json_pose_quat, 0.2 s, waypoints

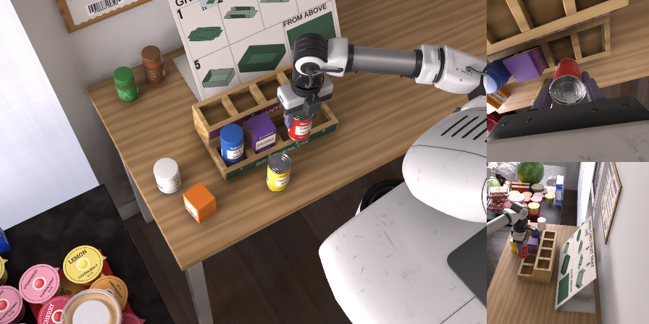R 589 -85 950, 0 0 -100, -18 -98 0, 52. Base. Camera 71 437 2067, 39 -27 -88, -57 -82 0
{"arm": {"position": [0.589, -0.085, 0.950], "rotation": [0.001, 0.996, -0.091, -0.002], "gripper": 0.052}, "base": [0.000, 0.000, 0.000]}

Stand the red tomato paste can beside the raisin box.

{"arm": {"position": [0.614, -0.084, 0.949], "rotation": [-0.003, 0.998, -0.070, -0.001], "gripper": 0.047}}
